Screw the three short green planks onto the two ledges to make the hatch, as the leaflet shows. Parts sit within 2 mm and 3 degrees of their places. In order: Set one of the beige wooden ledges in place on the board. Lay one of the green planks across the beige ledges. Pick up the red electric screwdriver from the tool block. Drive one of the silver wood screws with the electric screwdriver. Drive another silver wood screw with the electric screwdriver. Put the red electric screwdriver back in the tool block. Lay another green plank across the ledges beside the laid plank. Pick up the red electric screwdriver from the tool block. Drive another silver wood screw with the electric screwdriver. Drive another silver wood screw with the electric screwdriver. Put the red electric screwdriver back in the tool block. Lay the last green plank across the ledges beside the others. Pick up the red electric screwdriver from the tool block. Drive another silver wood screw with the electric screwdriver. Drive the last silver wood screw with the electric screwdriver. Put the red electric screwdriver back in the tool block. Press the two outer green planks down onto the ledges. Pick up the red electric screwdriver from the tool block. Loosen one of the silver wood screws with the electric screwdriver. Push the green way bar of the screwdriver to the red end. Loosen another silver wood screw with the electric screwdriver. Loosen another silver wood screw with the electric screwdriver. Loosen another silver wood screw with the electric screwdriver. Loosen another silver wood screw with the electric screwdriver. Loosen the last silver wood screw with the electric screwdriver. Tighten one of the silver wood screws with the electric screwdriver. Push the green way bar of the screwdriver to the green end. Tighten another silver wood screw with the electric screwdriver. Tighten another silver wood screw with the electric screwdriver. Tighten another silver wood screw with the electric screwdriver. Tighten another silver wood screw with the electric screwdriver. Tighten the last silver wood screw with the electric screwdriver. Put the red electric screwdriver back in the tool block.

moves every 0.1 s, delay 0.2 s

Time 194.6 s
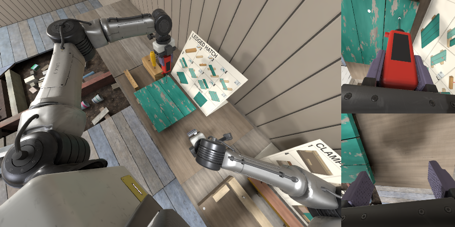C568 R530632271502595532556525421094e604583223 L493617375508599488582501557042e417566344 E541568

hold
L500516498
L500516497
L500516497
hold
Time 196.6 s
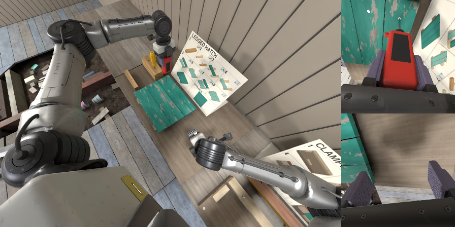C568 R530632271502595532556525421094e604583223 L493618375508599488582501557042e416567344 E541568

hold
hold
hold
hold
L500511498
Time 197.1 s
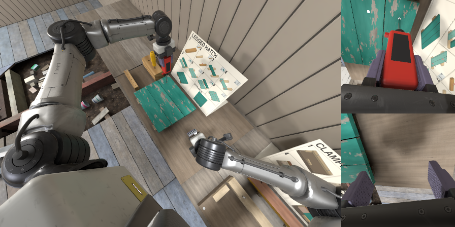C568 R530632271502595532556525421094e604583223 L493618375508599488582501557042e416567344 E541568

L499499498
L496486498
L482478499
L466479502500500500500
L454489503
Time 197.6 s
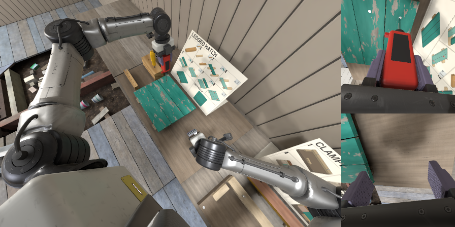C568 R530632270502595531556525421094e604583224 L490613375508599489583499555042e413565343 E541568

L450497503
L450500508e464497484
L452500514
L453500520
L454501522
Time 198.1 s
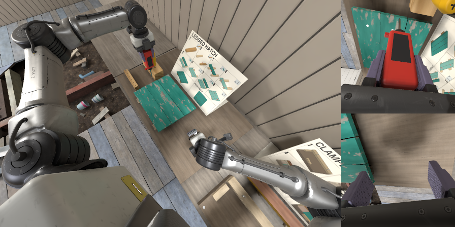C568 R530632270502595531556525421094e604583223 L463611378508599489583499556042e393564336 E541568

L454500523
L454500524
L454500524
L455500523
L456500523
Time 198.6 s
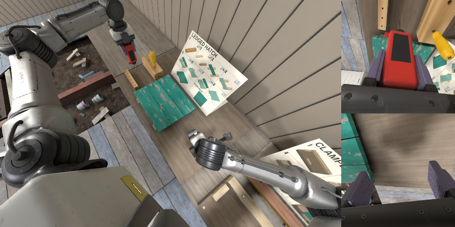C568 R530632270502595531556525421094e604583223 L438612390508599489583499555042e385565331 E541568

L459500521
L468500517
L478499512
L490499506
hold
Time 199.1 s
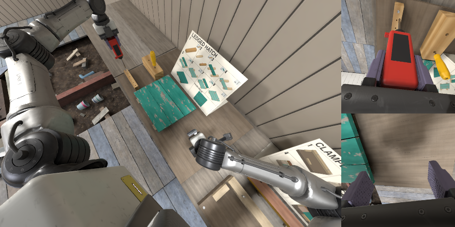C568 R530632270502595531556525421094e604583223 L418612400508599489583499556042e383566330 E541568

hold
L500508501
L500516501
L500516500
L500510500
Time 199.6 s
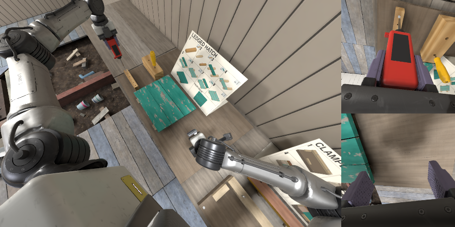C568 R530632270502595531556525421094e604583223 L418616400508599489583500556042e383567330 E541568

L500504501
L500503500
hold
hold
hold
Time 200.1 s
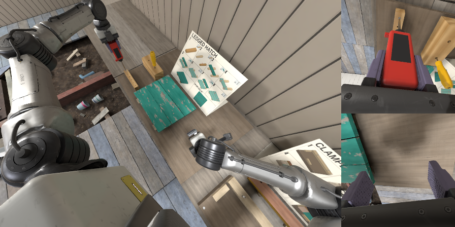C568 R530632270502595531556525421094e604583223 L418618400508599489583500556042e384567330 E541568

hold
L500501500
hold
hold
hold
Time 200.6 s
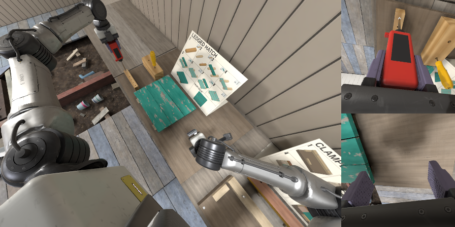C568 R530632270502595531556525421094e604583223 L418618400508599489583500556042e384567330 E541568

hold
hold
hold
hold
hold
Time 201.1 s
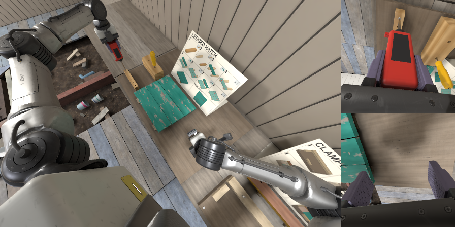C568 R530632270502595532556525421094e604583223 L418618400508599489583500556042e384567330 E541568

hold
hold
hold
hold
hold
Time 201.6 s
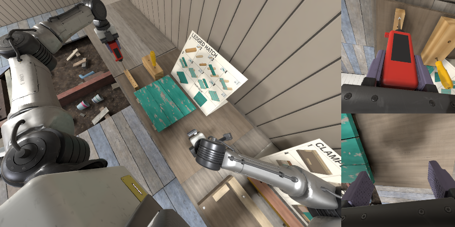C568 R530632270502595532556525421094e604583223 L418618400508599488583500556042e384567330 E541568

L500500500
L500492500
Re500500500 L500483500e499493500
L500475501
L502473500
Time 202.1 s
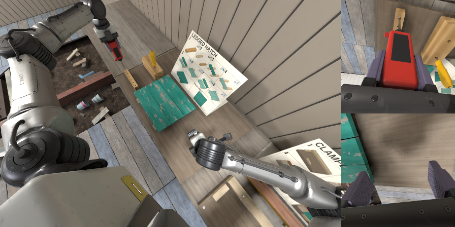C568 R530632270502595531556525421094e604583224 L418615400508599489583500556042e383566330 E541568

L513477491
L526484482
L536491475
L542496472
L544498471
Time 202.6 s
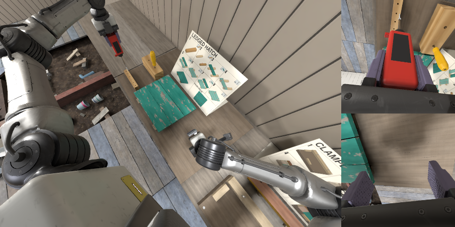C568 R530632270502595531556525421094e604583223 L428605394508599489583500556042e382564329 E541568

L544498471
L544499470
L543499470e511496506
L544499471e514495508
L544499471
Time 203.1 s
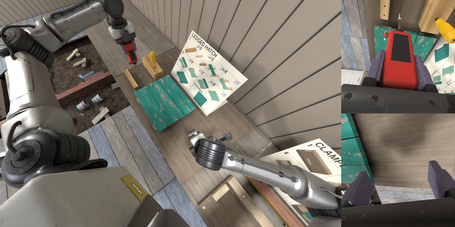C568 R530632270502595531556525421094e604583223 L449605379508599489583500556042e384565330 E541568

L544499471
L544498471
L544498471
L543498470
L543499470e530495512
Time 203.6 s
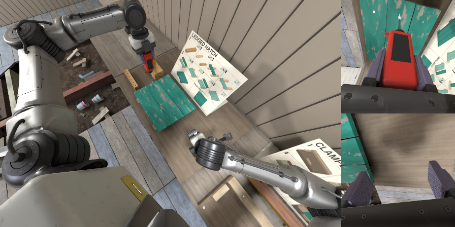C568 R530632270502595531556525421094e604583223 L476604362508599489583500556042e396563337 E541568

L543499471e534494512
L543498471e535495511
L543498471
L543498471
L543499471
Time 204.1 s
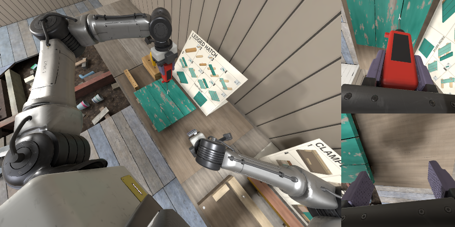C568 R530632270502595531556525421094e604583223 L500604345508599489583500556042e415561344 E541568

L542498472
L539498474e542495502
L531499479
L521498486
L510498493
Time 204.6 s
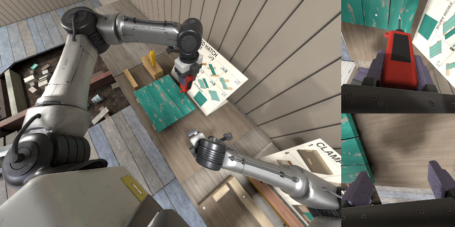C568 R530631270502595531556525421094e604582224 L521602331508599489583500556042e436558346 E541568

hold
hold
L500499501
L500500501
L500505501
L500511501500500501500
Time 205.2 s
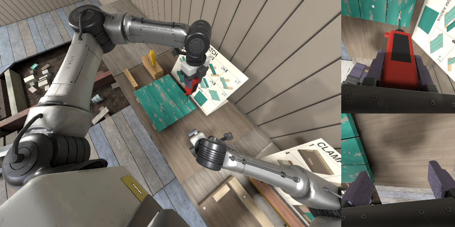C568 R530631270502595531556525421094e604582224 L524602329508599489583500556042e439558346 E541568

L500514500
L500514500
L500514501
L500513501
L500507500
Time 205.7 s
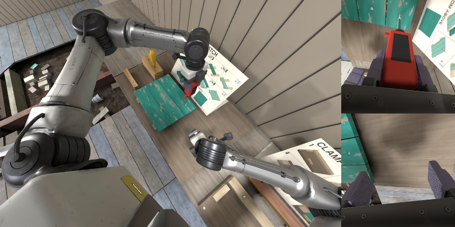C568 R530631270502595531556525421094e604582224 L524608329507599489583500556042e439561346 E541568

hold
hold
hold
L499503500
L500505500
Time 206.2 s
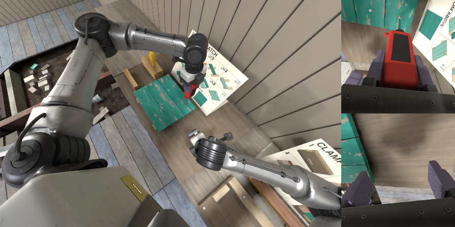C568 R530631270502595532556525421094e604583224 L524612330508599489583500556042e439563346 E541568

L500507499
L499508499
L499509499
hold
L499510499
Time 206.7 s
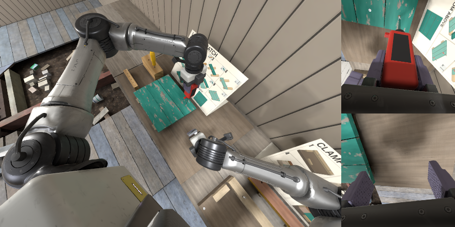C568 R530631271502595532556525421094e604583223 L524612330507599488583500556042e439563346 E541568

hold
L499510499
hold
L500510499
L500510499
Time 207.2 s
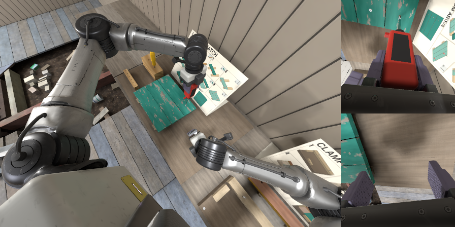C568 R530631271502595532556525421094e604583223 L524612330507599488583501556042e439564346 E541568

L499511499
hold
hold
L500511499
hold
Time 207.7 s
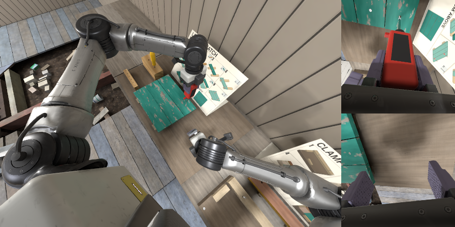C568 R530631271502595532556525421094e604583223 L524613329507599488583501556042e439564346 E541568

L499511499
L499511499
hold
L500511499
L500511499
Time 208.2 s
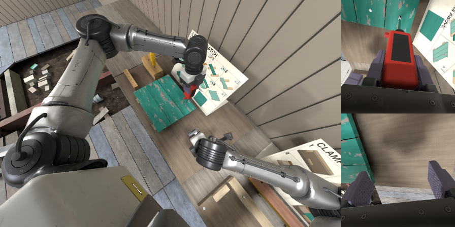C568 R530631271502595532556525421094e604583223 L524613329507599488583501556042e440564346 E541568

L499511499
L499512499
hold
hold
L499512499
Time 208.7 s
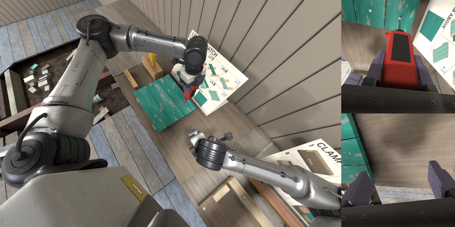C568 R530631271502595532556525421094e604583223 L524614329507599488583501556042e440564346 E541568

hold
L499512499
L500512499
hold
hold
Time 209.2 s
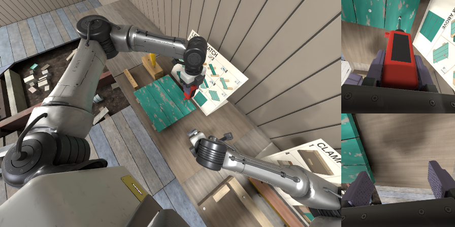C568 R530631271502595532556525421094e604583223 L524614329507599488582501557042e440565346 E541568

L499511499
hold
hold
hold
hold
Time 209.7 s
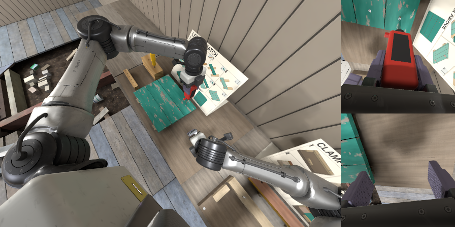C568 R530631271502595532556525421094e604583223 L524615329507599488582501557042e440565346 E541568

hold
hold
hold
L499510499
L499511498
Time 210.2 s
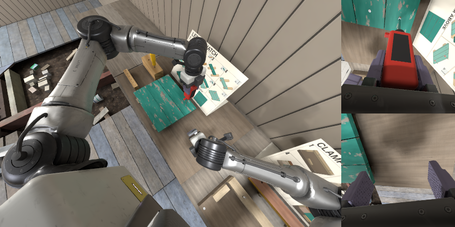C568 R530631271502595532556525421094e604583223 L524615329507599488582501557042e440565346 E541568

hold
L500512498
hold
L499512498
L499512498
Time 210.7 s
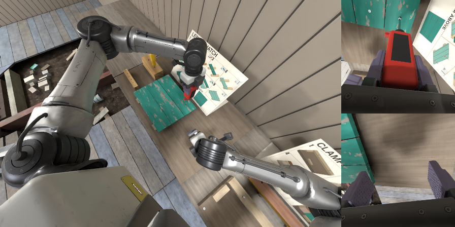C568 R530631271502595532556525421094e604583223 L524615329507599488582501557042e440565346 E541568

L499513498
hold
L499513498
L499513498
L499513498
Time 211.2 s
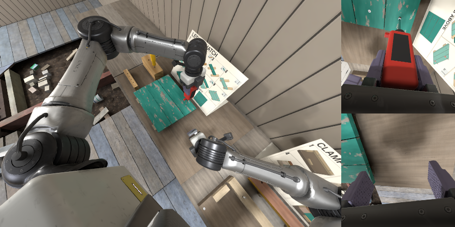C568 R530631271502595532556525421094e604583223 L524615329507599488582501557042e440565346 E541568

L499514498
hold
L499514498
L499514498
hold
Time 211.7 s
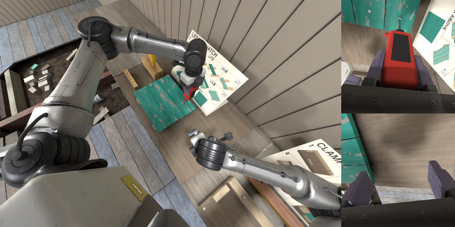C568 R530631271502595532556525421094e604583223 L524616329507599488582501557042e440566346 E541568

L499514498
L499515498
hold
L499515498
L499515498
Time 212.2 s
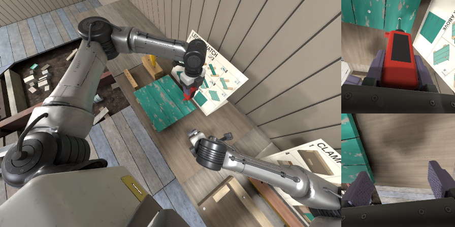C568 R530631271502595532556525421094e604583223 L524616329507599488582501557042e440566346 E541568

L499515498
L499516498
hold
L499516498
hold
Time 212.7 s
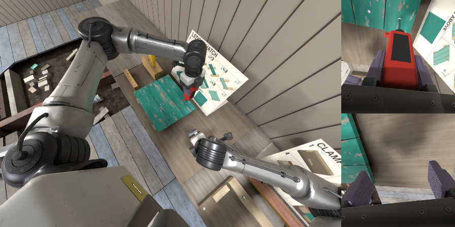C568 R530631271502595532556525421094e604583223 L524617329507599488582501557042e440566346 E541568

L499516498
hold
hold
hold
hold
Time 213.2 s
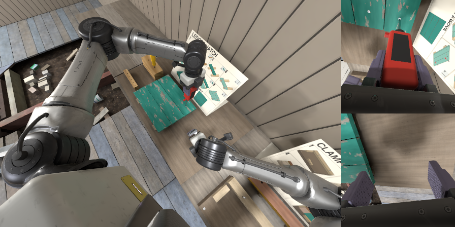C568 R530631271502595532556525421094e604583223 L524617329507599488582501557042e440566346 E541568

L499515498
hold
hold
L499515497
hold
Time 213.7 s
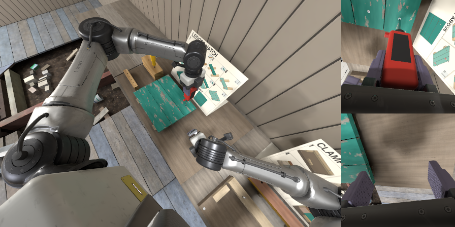C568 R530631271502595532556525421094e604583223 L524617329507599488582501558042e440566346 E541568

hold
hold
L499502498
L497489501e496492500
L491480512e489486500
L483477526
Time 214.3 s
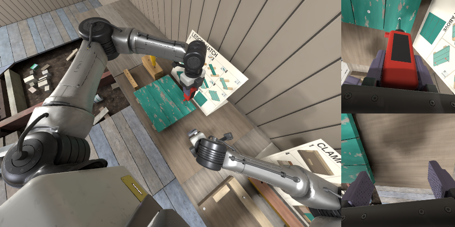C568 R530631271502595532556525421094e604583223 L524617329507599488582501557042e440566346 E541568

L477485537
L474494540
L472501541
L473500541
L473499542
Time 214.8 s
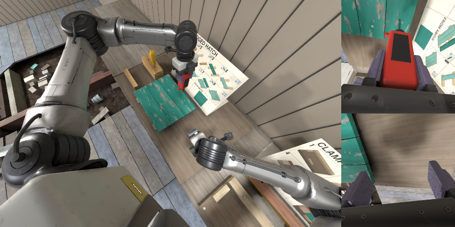C568 R530630270502595532556525421094e604582224 L512609345507599488583500555042e426563346 E541568

L473500542e481499497
L474500540e484498497
L476500537e489499498
L481500529
L487499520
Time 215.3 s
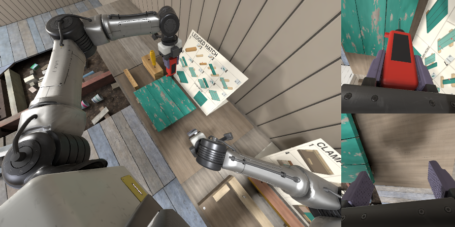C568 R530631270502595531556525421094e604582224 L498610368507599488583500556042e417563344 E541568

L494499510
hold
hold
L500511500
L500520501
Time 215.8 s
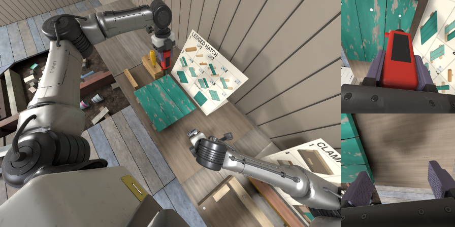C568 R530631270502595531556525421094e604583224 L493610375507599489583500556042e416564344 E541568

L499518501
L500510500
L500504501
hold
hold
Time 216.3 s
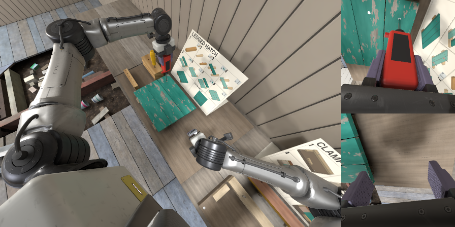C568 R530631270502595532556525421094e604583224 L493617375508599488583500556042e416566344 E541568

hold
hold
hold
hold
hold
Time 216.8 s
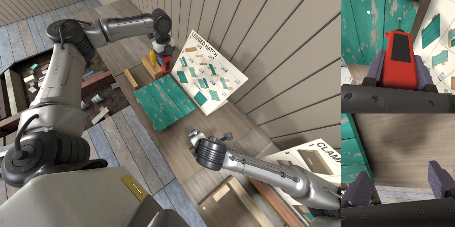C568 R530631270502595531556525421094e604583224 L493617375508599488583500556042e416567344 E541568

L500501500
L500502500
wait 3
L500507499
L501511498
L501514498
L500516497
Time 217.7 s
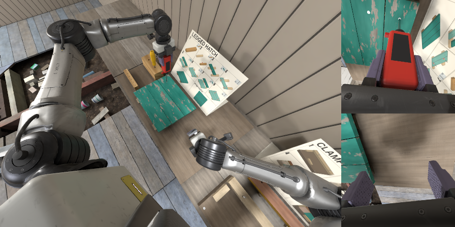C568 R530631271502595532556525421094e604583223 L493617375507599488583501556042e416567344 E541568

L500517497
hold
L499517496502503499500
L499517496
hold
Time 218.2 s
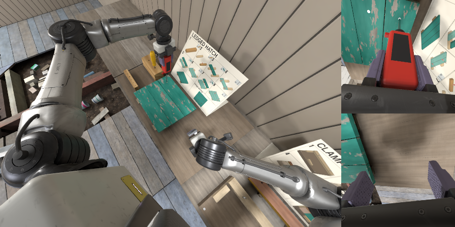C568 R530631271502595532556526421094e604583223 L493617375507599488582501558042e417567344 E541568

hold
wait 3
L500503497
L499490498
L499480499e499489499
L500475501
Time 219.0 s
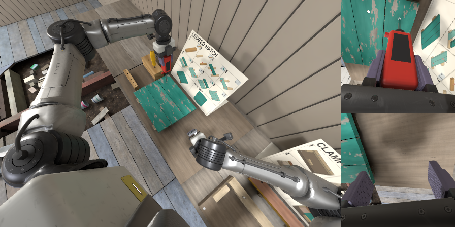C568 R530631270502595531556525421094e604582224 L493616375507599489583500556042e416566344 E541568

L501483502
hold
hold
hold
hold
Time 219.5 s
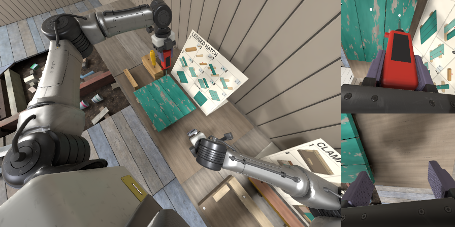C568 R530631270502595531556525421094e604582224 L493610375507599489583500555042e416563344 E541568

hold
L488501492
L475502484
L464503479
L462503477
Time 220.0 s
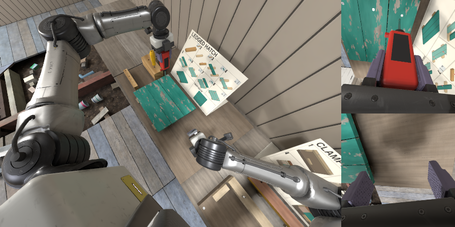C568 R530631270502595531556525421094e604583224 L488610371508599489583500555042e410564342 E541568

L468503480
L478502486
L489500493
hold
L500499501
